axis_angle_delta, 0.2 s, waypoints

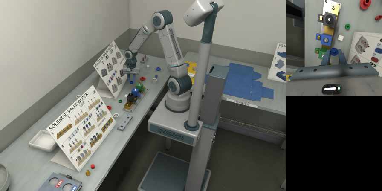R 446 -114 137, 0 0 -100, 94 35 0, 25. Base. Camera -262 1230 1148, 33 -73 -60, -91 -42 1

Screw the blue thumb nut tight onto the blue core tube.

position: -1.5 0.9 0.0; rotation: 0.00 0.00 1.00 27.9; gripper: 1.3
base: 0.0 0.0 0.0
